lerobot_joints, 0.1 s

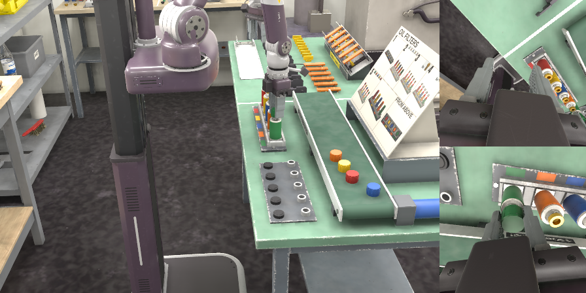R joints -34 30 50 88 0 13 -164, 336 -5 984, -1 -1 -100, -30 95 -1, 33. L joints 40 24 20 113 0 23 0, 321 410 1111, 1 1 -100, 64 -77 0, 57. Torso joints 912. Base. Camera 112 -1519 1683, 2 88 -47, 100 -4 -4
{"right_j1.pos": -33.7, "right_j2.pos": 30.1, "right_j3.pos": 50.0, "right_j4.pos": 87.8, "right_j5.pos": -0.2, "right_j6.pos": 13.0, "right_j7.pos": -163.7, "right_grip.pos": 35, "left_j1.pos": 40.1, "left_j2.pos": 23.7, "left_j3.pos": 20.1, "left_j4.pos": 112.9, "left_j5.pos": -0.3, "left_j6.pos": 22.6, "left_j7.pos": 0.0, "left_grip.pos": 60, "t1.pos": 911.6, "forward.pos": 0.0, "left.pos": 0.0, "turn_left.pos": 0.0}

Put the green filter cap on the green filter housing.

{"right_j1.pos": -33.7, "right_j2.pos": 31.0, "right_j3.pos": 50.2, "right_j4.pos": 87.5, "right_j5.pos": 0.4, "right_j6.pos": 12.0, "right_j7.pos": -146.4, "right_grip.pos": 0, "left_j1.pos": 40.1, "left_j2.pos": 23.8, "left_j3.pos": 20.1, "left_j4.pos": 112.8, "left_j5.pos": -0.3, "left_j6.pos": 22.7, "left_j7.pos": 0.0, "left_grip.pos": 60, "t1.pos": 911.2, "forward.pos": 0.2, "left.pos": 0.0, "turn_left.pos": 0.0}
